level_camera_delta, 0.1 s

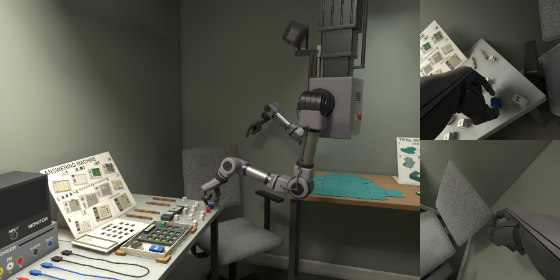R 309 286 2120, 0 100 0, -83 0 55, 0, tips 33 78 94, 26 110 121, 5 40 64, -11 37 59, -27 36 54. L -2 516 1464, 0 100 0, 94 0 -33, 15, tips 15 -25 124, 22 -68 126, 5 -43 74, -11 -40 66, -27 -37 59. Base. Camera 543, 0 14 99, 100 1 0

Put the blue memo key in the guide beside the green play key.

R500500500t500500500i500500500m500500500r500500500l500500500 L500502500500500500499t500500500i500500500m500500500r500500500l500500500 B500500500
